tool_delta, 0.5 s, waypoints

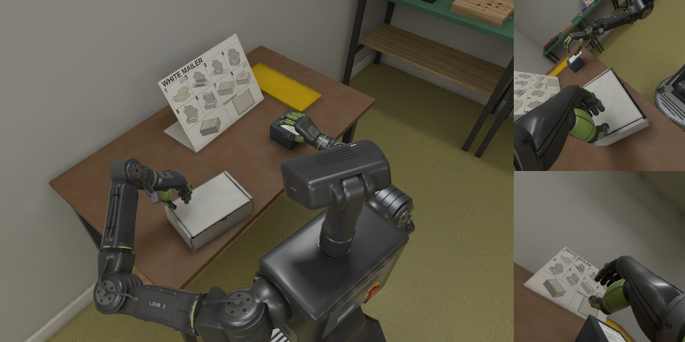R 89 977 1038, -74 43 52, -35 -90 24, 30, tips 15 25 125, 21 69 126, 4 69 125, -12 70 121, -27 72 109. L -235 958 701, 4 100 -4, -77 0 -64, 24, tips 15 -27 124, 21 -66 126, 4 -66 125, -12 -67 122, -27 -69 109. Base. Camera 1984, 0 76 65, 100 0 0

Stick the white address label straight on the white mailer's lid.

R491495492499500501501t500500500i500500500m500500500r500501500l500500500 L507488496498499500499t501500501i500500500m500500500l500500500 B453438444
